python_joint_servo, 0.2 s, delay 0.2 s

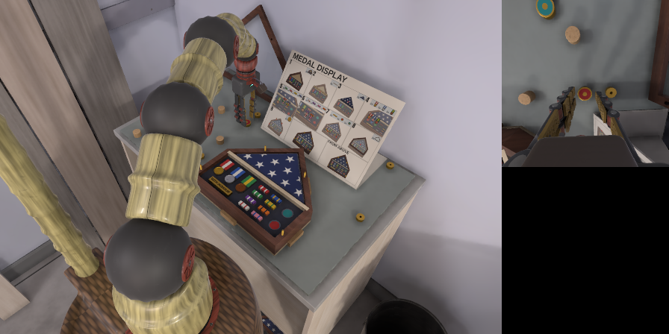R joints -31 59 19 47 0 54 -55, 709 406 53, 1 0 -100, 100 -8 1, 43. Torso joints 338. Base. Camera -61 -282 909, 51 44 -74, 65 -76 0
arm.servo_j([-0.538, 1.033, 0.326, 0.824, -0.001, 0.945, -0.954])
arm.gripper.move(0.043)
torso.move(0.338)
base.move(0.000, 0.000, 0.000)

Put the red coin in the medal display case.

arm.servo_j([-0.539, 1.058, 0.327, 0.812, -0.001, 0.933, -0.952])
arm.gripper.move(0.026)
